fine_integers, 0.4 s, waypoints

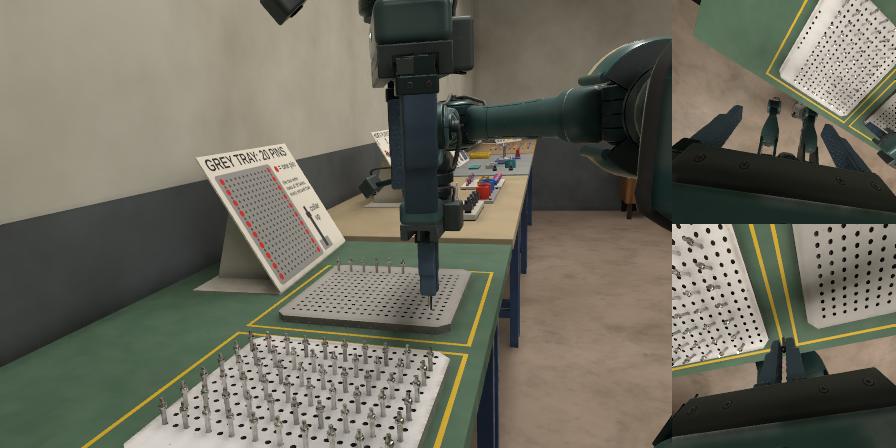R 349 -169 92, 0 0 -100, -32 -95 0, 7. L 397 126 268, 0 0 -100, 0 -100 0, 110. Base. Camera 436 520 319, 5 -98 -19, -100 -4 -7
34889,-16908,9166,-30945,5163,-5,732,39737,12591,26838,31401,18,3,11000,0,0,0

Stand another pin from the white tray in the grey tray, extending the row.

34291,-31416,9215,-30980,5179,1,28,39725,12579,26844,31410,21,10,11000,-2,1,0
